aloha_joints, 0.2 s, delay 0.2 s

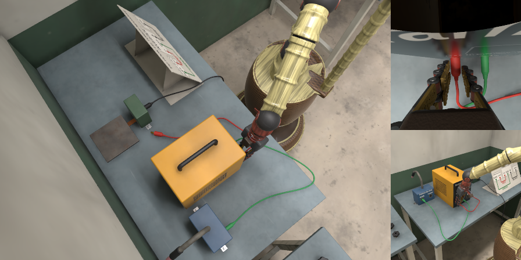R joints -16 -16 42 101 -12 38 38, 525 106 886, 28 -6 -96, -22 -98 -1, 24. Torso joints 41. Base. Camera 883 223 2136, -23 -25 -94, -66 75 -4
[-0.282, -0.276, 0.736, 1.758, -0.214, 0.669, 0.656, 0.18, 0.041, 0.000, 0.000, 0.000]

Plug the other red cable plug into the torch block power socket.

[-0.288, -0.292, 0.724, 1.764, -0.212, 0.691, 0.658, 0.23, 0.041, 0.000, 0.000, 0.000]
